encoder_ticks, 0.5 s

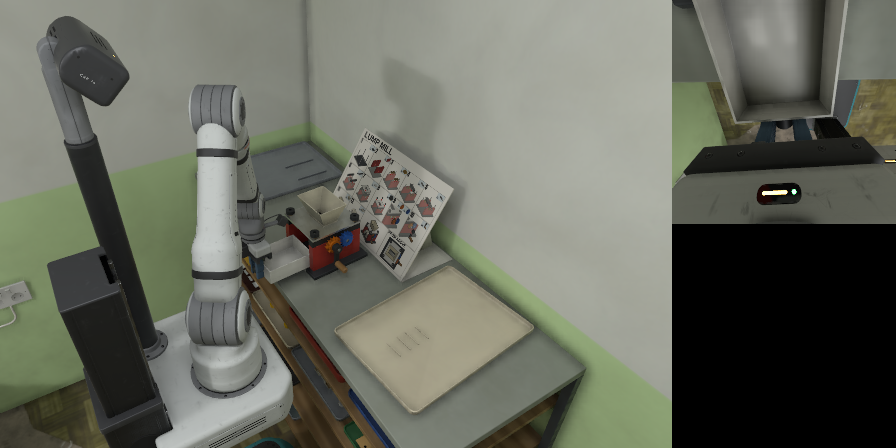R joints -56 25 135 0 21 53, 262 305 34, 0 -1 -100, 7 -100 1, 21. Torso joints 493. Base. Camera -123 -750 1018, 42 68 -60, 85 -52 0
1405,2331,3581,2048,2284,2646,21,493,0,0,2048

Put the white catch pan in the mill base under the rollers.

1441,2346,3546,2044,2302,2615,0,493,0,0,2048
